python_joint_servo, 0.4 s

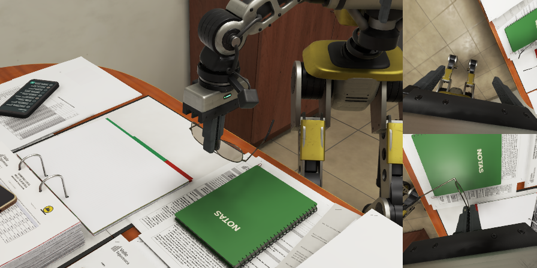R joints 124 -15 130 96 56 58 72, 454 -387 850, 5 -6 -100, 75 -66 8, 4. L joints 116 5 -74 86 -64 108 -91, 339 -40 1054, 0 0 -100, 0 -100 0, 110. Torso joints 274. Camera 1124 -361 1337, -82 -5 -57, -7 100 0
right.servo_j([2.171, -0.269, 2.266, 1.670, 0.981, 1.009, 1.251])
right.gripper.move(0.004)
left.servo_j([2.027, 0.090, -1.293, 1.500, -1.116, 1.890, -1.591])
left.gripper.move(0.110)
torso.move(0.274)

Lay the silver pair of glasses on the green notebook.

right.servo_j([2.076, -0.254, 2.275, 1.445, 0.958, 1.031, 1.490])
right.gripper.move(0.005)
left.servo_j([2.029, 0.089, -1.292, 1.496, -1.114, 1.893, -1.593])
torso.move(0.273)
